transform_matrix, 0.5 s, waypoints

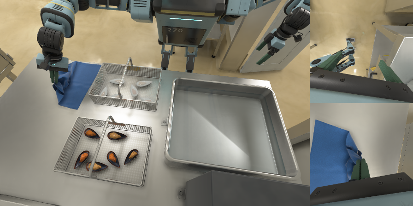R 599 -585 970, 30 -34 -89, 35 -83 43, 2. L 265 419 955, -4 -21 -98, 98 -19 0, 110. Camera 987 -37 1514, -52 -9 -85, -15 99 -1
right matrix: 0.888 0.345 0.303 0.599 0.439 -0.832 -0.338 -0.585 0.136 0.433 -0.891 0.970; gripper: 0.002
left matrix: 0.185 0.982 -0.036 0.265 0.959 -0.188 -0.213 0.419 -0.216 0.005 -0.976 0.955; gripper: 0.110

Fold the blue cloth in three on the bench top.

right matrix: 0.878 0.296 0.377 0.621 0.449 -0.784 -0.429 -0.616 0.168 0.546 -0.821 0.966; gripper: 0.001
left matrix: 0.185 0.982 -0.036 0.265 0.959 -0.188 -0.212 0.419 -0.216 0.005 -0.976 0.955
